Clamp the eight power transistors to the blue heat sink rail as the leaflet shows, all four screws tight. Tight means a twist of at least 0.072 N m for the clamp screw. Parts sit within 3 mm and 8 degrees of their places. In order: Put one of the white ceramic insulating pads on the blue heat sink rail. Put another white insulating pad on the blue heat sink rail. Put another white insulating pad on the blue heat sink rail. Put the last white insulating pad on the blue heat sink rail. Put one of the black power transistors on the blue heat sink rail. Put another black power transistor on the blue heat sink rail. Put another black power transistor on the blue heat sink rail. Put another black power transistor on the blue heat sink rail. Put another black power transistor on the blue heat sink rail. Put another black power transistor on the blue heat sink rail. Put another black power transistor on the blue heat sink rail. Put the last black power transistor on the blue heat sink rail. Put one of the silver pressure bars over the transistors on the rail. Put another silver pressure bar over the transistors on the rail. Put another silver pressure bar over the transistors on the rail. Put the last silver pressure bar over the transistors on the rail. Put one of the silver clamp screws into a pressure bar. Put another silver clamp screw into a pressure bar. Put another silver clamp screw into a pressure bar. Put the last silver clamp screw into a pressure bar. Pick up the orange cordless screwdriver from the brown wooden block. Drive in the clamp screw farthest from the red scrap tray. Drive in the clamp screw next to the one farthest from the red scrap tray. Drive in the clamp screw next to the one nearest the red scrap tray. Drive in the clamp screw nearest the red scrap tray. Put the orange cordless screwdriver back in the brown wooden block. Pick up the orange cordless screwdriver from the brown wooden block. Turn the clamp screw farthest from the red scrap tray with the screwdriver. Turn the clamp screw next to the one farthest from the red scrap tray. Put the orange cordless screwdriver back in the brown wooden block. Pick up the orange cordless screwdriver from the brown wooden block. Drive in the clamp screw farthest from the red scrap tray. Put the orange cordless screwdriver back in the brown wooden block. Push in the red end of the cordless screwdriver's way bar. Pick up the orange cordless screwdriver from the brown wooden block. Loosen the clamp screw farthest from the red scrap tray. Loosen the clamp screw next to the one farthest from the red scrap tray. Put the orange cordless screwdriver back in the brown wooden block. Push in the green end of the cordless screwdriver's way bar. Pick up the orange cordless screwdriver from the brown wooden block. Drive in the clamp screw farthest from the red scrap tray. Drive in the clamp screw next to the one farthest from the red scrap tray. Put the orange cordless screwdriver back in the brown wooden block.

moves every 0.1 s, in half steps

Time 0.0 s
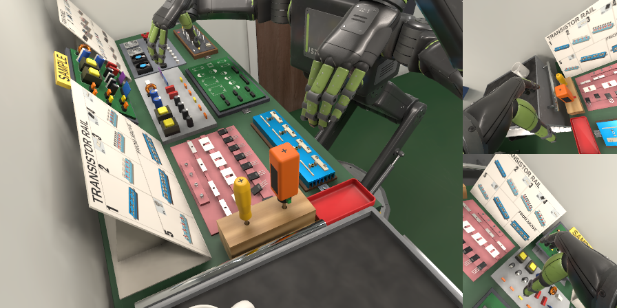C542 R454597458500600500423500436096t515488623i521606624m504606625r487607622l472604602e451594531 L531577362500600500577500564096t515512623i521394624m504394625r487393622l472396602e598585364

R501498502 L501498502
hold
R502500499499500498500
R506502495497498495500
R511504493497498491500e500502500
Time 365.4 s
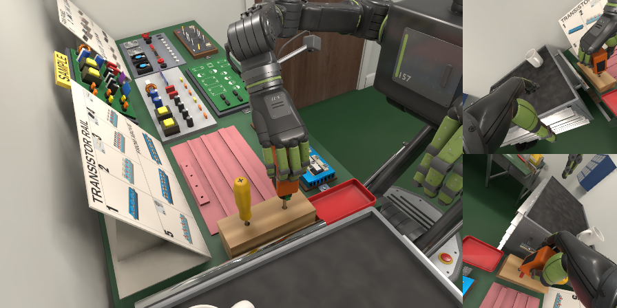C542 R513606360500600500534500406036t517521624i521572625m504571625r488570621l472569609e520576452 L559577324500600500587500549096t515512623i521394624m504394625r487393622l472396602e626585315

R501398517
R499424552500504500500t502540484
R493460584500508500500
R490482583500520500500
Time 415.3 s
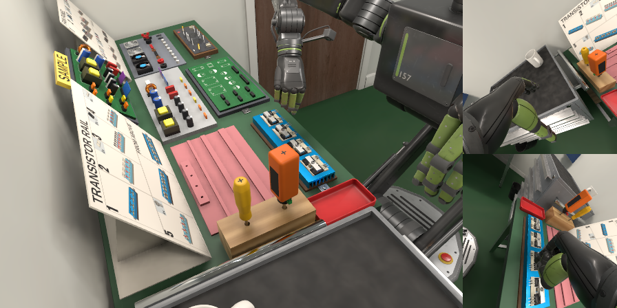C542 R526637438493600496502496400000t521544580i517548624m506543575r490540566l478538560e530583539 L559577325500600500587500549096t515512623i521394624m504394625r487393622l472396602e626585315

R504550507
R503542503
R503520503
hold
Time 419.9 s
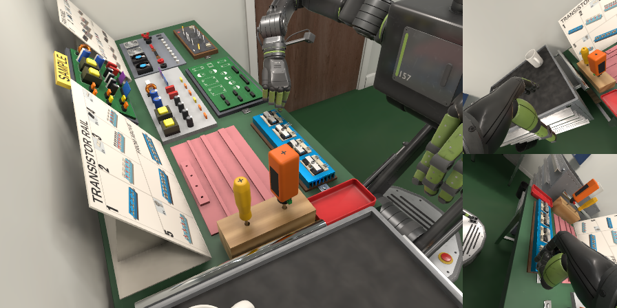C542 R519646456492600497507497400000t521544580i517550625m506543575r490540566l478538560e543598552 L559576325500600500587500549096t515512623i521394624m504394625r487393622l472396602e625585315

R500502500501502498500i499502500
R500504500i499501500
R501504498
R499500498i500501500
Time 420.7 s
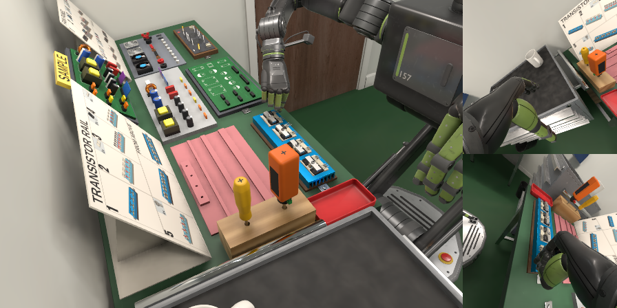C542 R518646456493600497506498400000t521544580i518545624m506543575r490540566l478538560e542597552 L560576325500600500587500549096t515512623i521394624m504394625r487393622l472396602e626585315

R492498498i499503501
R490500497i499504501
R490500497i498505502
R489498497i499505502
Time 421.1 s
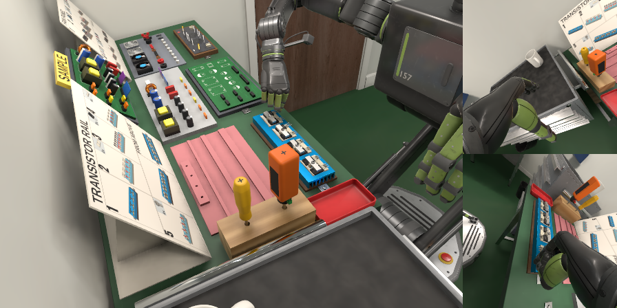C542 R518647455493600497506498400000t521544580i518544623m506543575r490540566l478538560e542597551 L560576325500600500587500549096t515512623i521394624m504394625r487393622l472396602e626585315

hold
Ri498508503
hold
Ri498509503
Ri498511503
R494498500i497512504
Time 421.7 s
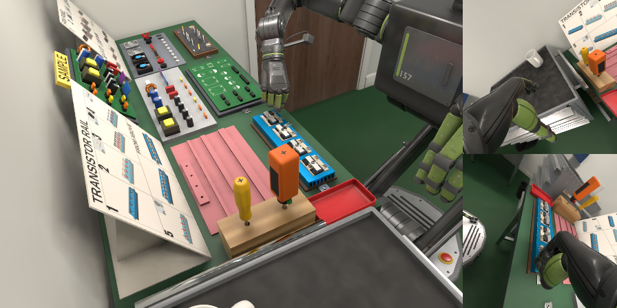C542 R518647455493600497507498400000t521544580i518544623m506543575r490540566l478538560e541597551 L560576325500600500587500549096t515512623i521394624m504394625r487393622l472396602e626585315

R499498502
R503498503i498510503
R506496502i498510503
R507486498
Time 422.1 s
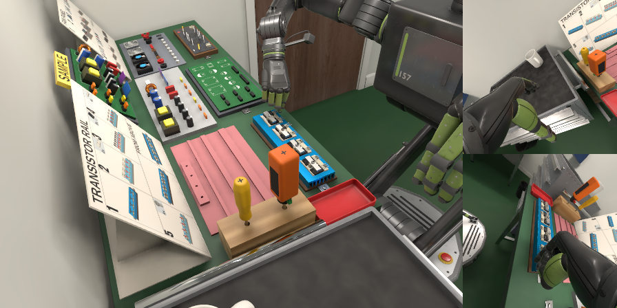C542 R519646456492600497506498400000t521544580i517549625m506543575r490540566l478538560e543598552 L559576325500600500587500549096t515512623i521394624m504394625r487393622l472396602e625585315

R507472496
R504452493i499505501
R502436488500498500500i500496499
R497422474501492498500i501493498
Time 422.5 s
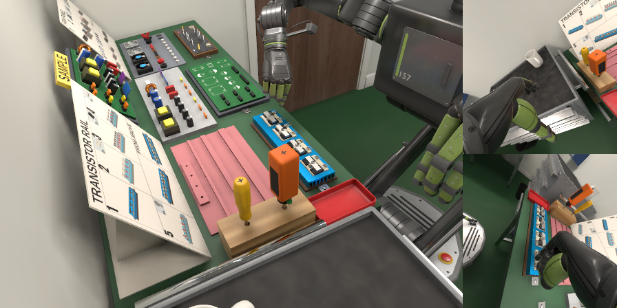C542 R519637455492600497507497400000t521544580i516554626m506543575r490540566l478538560e541596551 L559576325500600500587500549096t515512623i521394624m504394625r487393622l472396602e626585315

R493412460501490496500
R492410445501488496500e454426446
R492416435501488498500
R492422424502488499500
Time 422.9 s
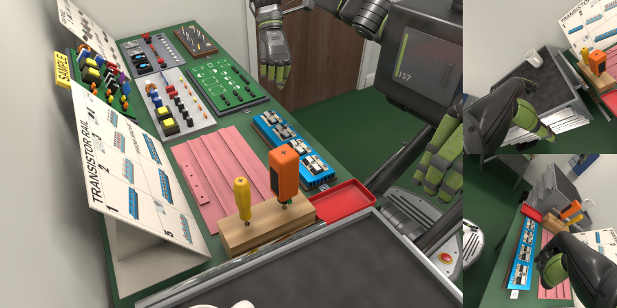C542 R518618443495600497515498401000t521544580i517548625m506543575r490540566l478538560e532581540 L559577325500600500587500549096t515512623i521394624m504394625r487393622l472396602e625585315

R491428418501488498500
R491434412501488498500
R493442412501490498500
R492448410501490498500e475452405
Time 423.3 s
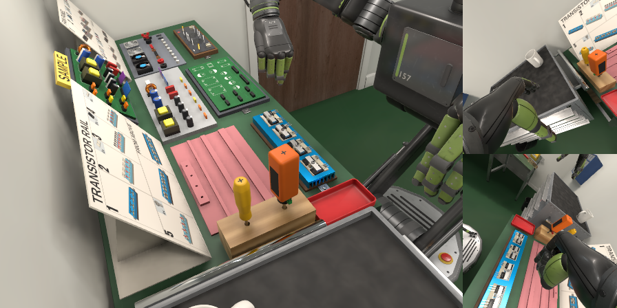C542 R515604424497600498524499403000t521544580i517548625m506543575r490540566l478538560e523568520 L559577325500600500587500549096t515512623i521394624m504394625r487393622l472396602e625585315

R490454407501488498500e480458400
R492460402501488498500e484468393
R493466400501490498500e487478390
R495470398501488498500e493486385
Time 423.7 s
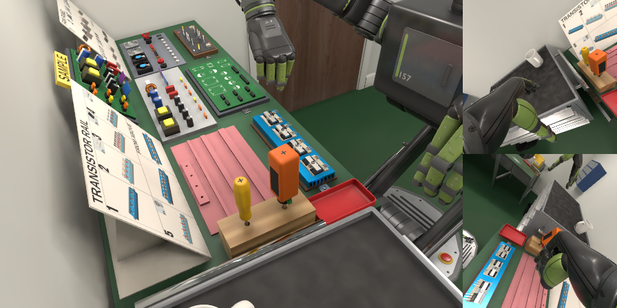C542 R513595403499600500532500405000t521544580i517548625m506543575r490540566l478538560e519560497 L559577325500600500587500549096t515512623i521394624m504394625r487393622l472396602e626585315

R495474398501488498500e502492384
R497480399500490500500e509500381
R497484399500490500500e516508377
R497492401e522520379
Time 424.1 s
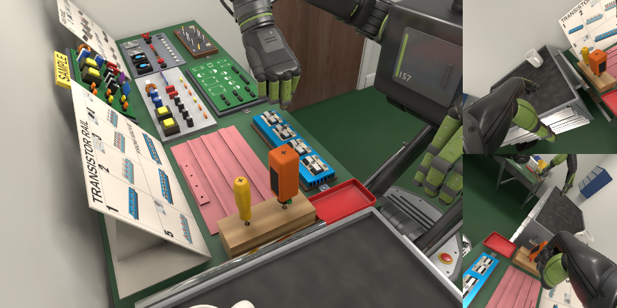C542 R512591380500600501541500409000t521544580i517548625m506543575r490540566l478538560e521560469 L559577325500600500587500549096t515512623i521394624m504394625r487393622l472396602e626585315

R497502407498498499500e527530383
R498506422
R500506439
R499502468
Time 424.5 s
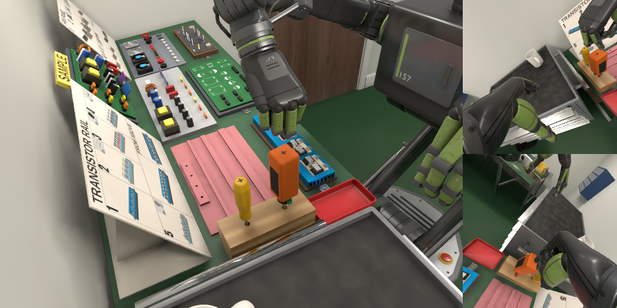C542 R512592361501600500542500409000t521544580i517548625m506543575r490540566l478538560e528566447 L559577324500600500587500549096t515512623i521394624m504394625r487393622l472396602e625585315

hold
hold
hold
hold
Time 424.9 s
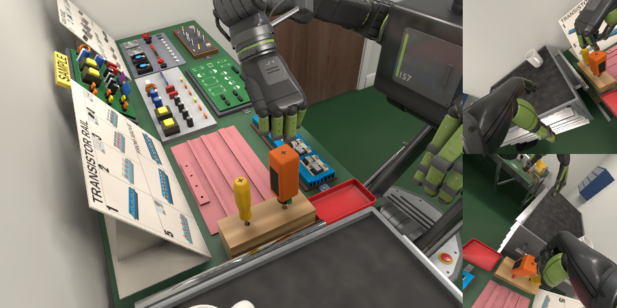C542 R512592360501600500542500409000t521544580i517548625m506543575r490540566l478538560e529566445 L559577325500600500587500549096t515512623i521394624m504394625r487393622l472396602e625585315

hold
Rt500500502i500502501
Rt499498518i499517504m499501511r500499505l500500501
Rt497481538i500533504m498509531r499502526l501498514
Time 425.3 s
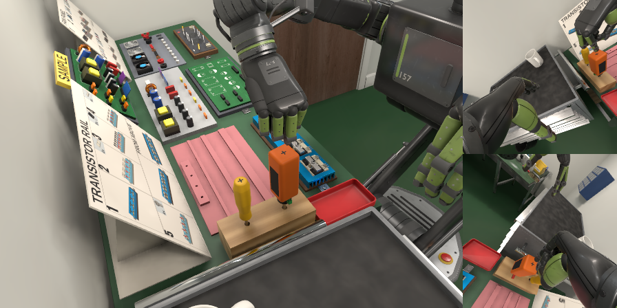C542 R512592360501600500542500409000t521544586i517554626m506543578r490539568l478538560e529566445 L559577324500600500587500549096t515512623i521394624m504394625r487393622l472396602e626585315

Rt495458540i502548499m498538546r498529550l499511539
Rt496449523i504536497m498559536r498558547l494543546
Ri504524495m500551516r499557525l494564525
Rt499482497m500524501r500533505l496551502
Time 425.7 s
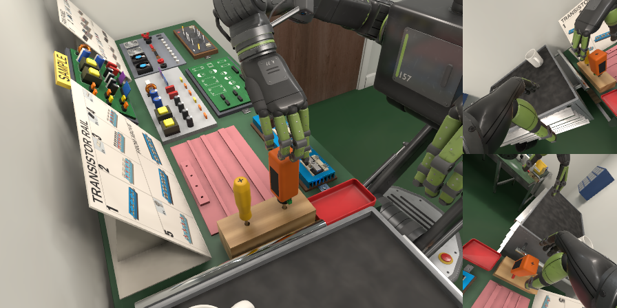C542 R512592360501600500542500409090t516494625i520601626m504598626r488590623l473579610e529566445 L559577325500600500587500549096t515512623i521394624m504394625r487393622l472396602e625585315

Rm500509499r500515498l500521495
Rm500503500r500509499l500507496
Rt500503501i500499500m500496500r500501499l500499500
R503510503499494502500t500516501i500489500m500487500r500489500l500491504
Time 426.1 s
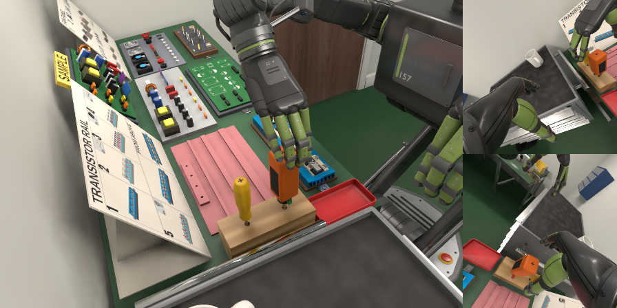C542 R512592360501600500542500409096t515489623i521602625m504605625r488605622l473599605e529566445 L559577325500600500587500549096t515512623i521394624m504394625r487393622l472396602e625585315

R503528503499484502500t500515501m500487500r500489500l500495503e493528488
R503544503500484500500t500506500i501492499m500494500r500490500l500496502e485538493
R501554502t500503500m500495500r500496500
R503554503t500505500i500499500m500498500r500497500
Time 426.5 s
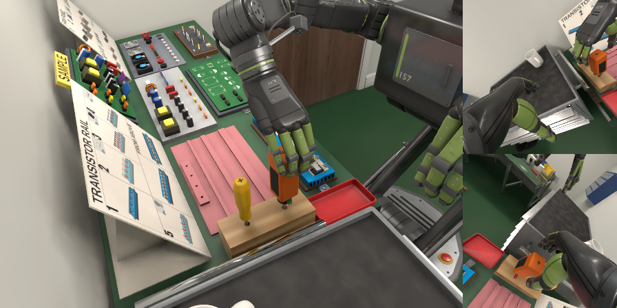C542 R512601360500600500550500413075t515502624i521591625m504592625r488591622l473592608e525572446 L559577324500600500587500549096t515512623i521394624m504394625r487393622l472396602e625585315

R505550504t500502500i500499500r499500500
R503538505i500499500m500499500r500499500
R503528505t500499500i500499500
R501516504
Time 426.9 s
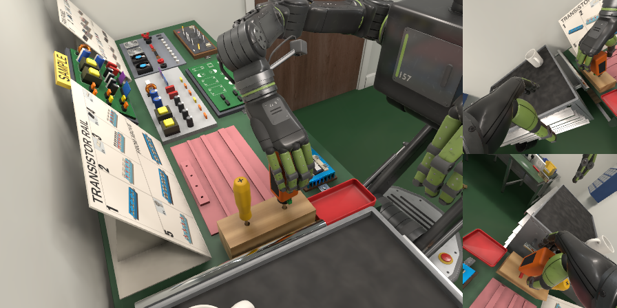C542 R513611360500600500549500413071t515504624i521590625m504590625r488591622l473591608e522577449 L559577325500600500587500549096t515512623i521394624m504394625r487393622l472396602e626585315

hold
hold
hold
Rt500506500i500495500m500495500r500496500l500494501
R501498504
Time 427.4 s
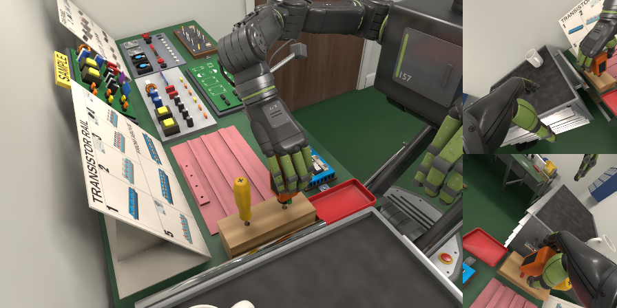C542 R512612360500600500549500413065t515507624i521587625m504587625r488588622l473587609e521577449 L559577325500600500587500549096t515512623i521394624m504394625r487393622l472396602e626585315

Rt500505500i500495500m500495500r500496500l500495500
Rt500505500i500495500m500495500r500496500l500496500
Ri500495500m500495500r500496500l500496500
Rt500504500i500495500m500495500r500495500l500495500
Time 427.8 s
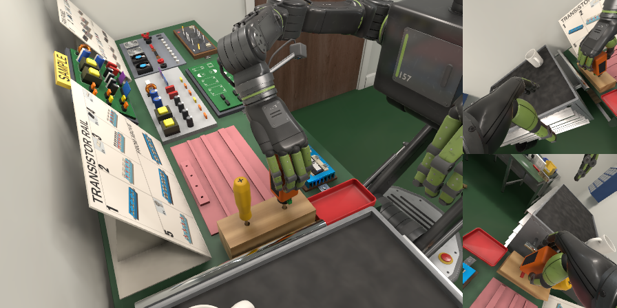C542 R512612360500600500549500413052t515513624i521580625m504580625r488582622l473581609e521577449 L559577325500600500587500549096t515512623i521394624m504394625r487393622l472396602e626585315

Rt500504500i500495500m500495500r500495500l500496500
Rt500504500i500495500m500495500r500495500l500496500
Rt500504500i500495500m500495500r500495500l500496500
Rt500504500i500495500m500495500r500495500l500496500
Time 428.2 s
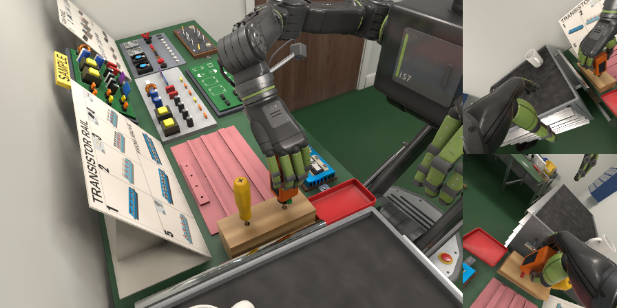C542 R512612360500600500549500413042t515518624i521574625m504575625r488577622l473576609e521577449 L559577325500600500587500549096t515512623i521394624m504394625r487393622l472396602e626585315

Rt500504500i500495500m500495500r500495500l500496500
Rt500499500i500495500m500495500r500494500l500495500
Rt500510498i500495499m500498499r499494500
Rt502527493i499488497m500495498
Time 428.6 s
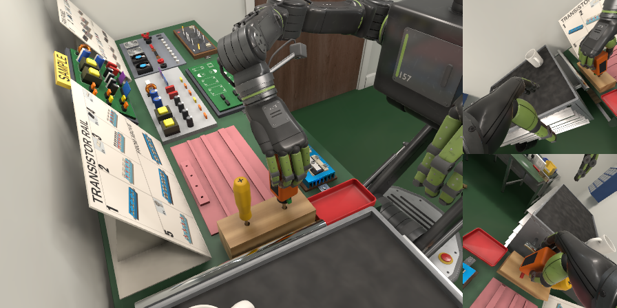C542 R512612360500600500549500413038t515518624i521571625m504572625r487570622l473571609e521577449 L559577325500600500587500549096t515512623i521394624m504394625r487393622l472396602e626585315

Rt504541485i499482494m500492497l500499500
Rt504541485i499479494m500490497r501493498
Rt503540485i500476493m501487496r501492497l500497500
R501488502
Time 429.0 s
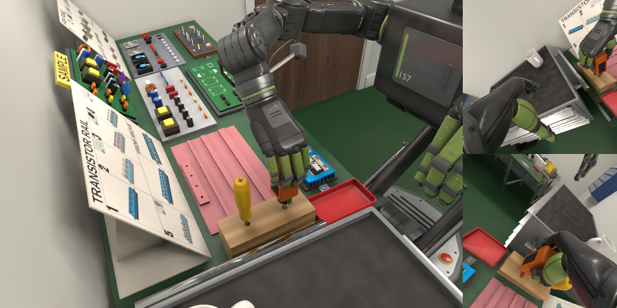C542 R512612360500600500549500413036t517521624i521572625m504572625r487569622l472569609e521577449 L559577325500600500587500549096t515512623i521394624m504394625r487393622l472396602e626585315

R501462502r501493498
R503432505r501494499
R502404507499500502500e537454476
R502402520e531450486
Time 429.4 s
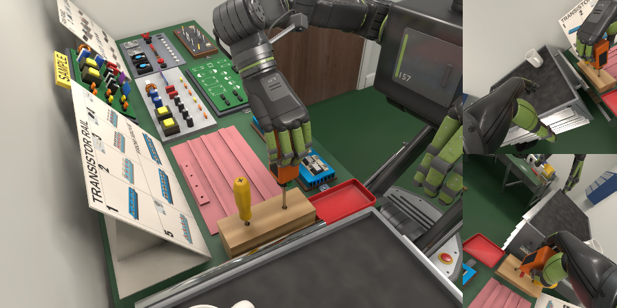C542 R512596361500600500549500413036t516521624i522571625m505571625r487569622l472568609e525571446 L559577324500600500587500549096t515512623i521394624m504394625r487393622l472396602e626585315

R500430554500502500500e493466544
R494466582500508500500e461478593
R491484577500522500500
R497488558498532499500
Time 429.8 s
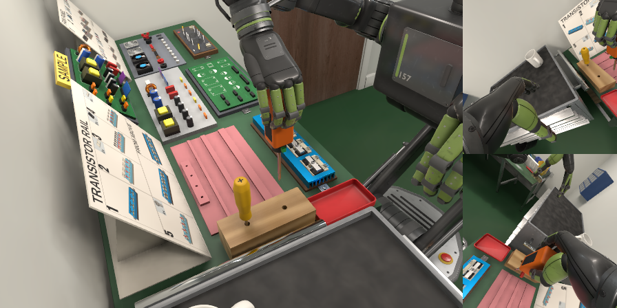C542 R511590375499600500539500408036t516521624i522571625m505571625r487569622l472568609e521565462 L559576325500600500587500549096t515512623i521394624m504394625r487393622l472396602e625585315

R501492546500536500500
R499494544500536500500
R497494545500538500500
R494494546500538500500e506476562
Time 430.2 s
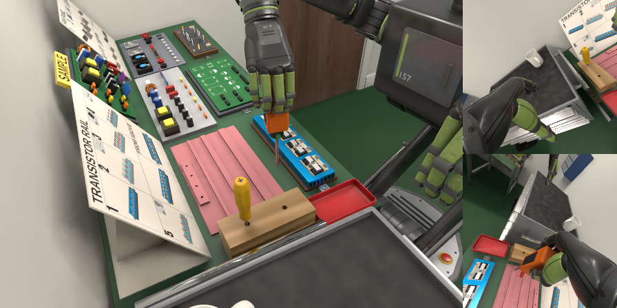C542 R511589384499600500512500401036t516521624i522571625m505571625r487569622l472568609e519561478 L559577324500600500587500549096t515512623i521394624m504394625r487393622l472396602e626585315

R496494547498536499500e509474559
R498494548498536499500e510478555
R499494546500536500500t501541484r501493498e514478550
R499496546500538500500e517478547
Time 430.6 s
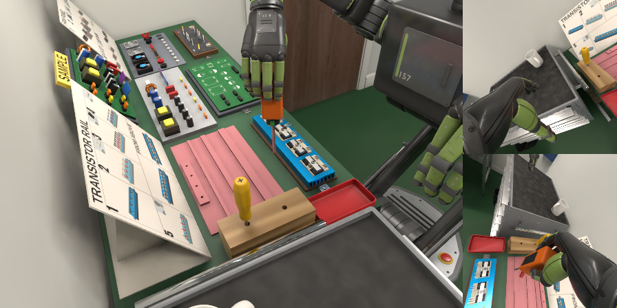C542 R510589394499600500484500401036t516521624i522571625m505571625r487569622l472568609e521556491 L559577325500600500587500549096t515512623i521394624m504394625r487393622l472396602e626585315

R501496546500538500500e520480546
R501498546500536500500e521480542
R499498546500536500500
R499496544500536500500
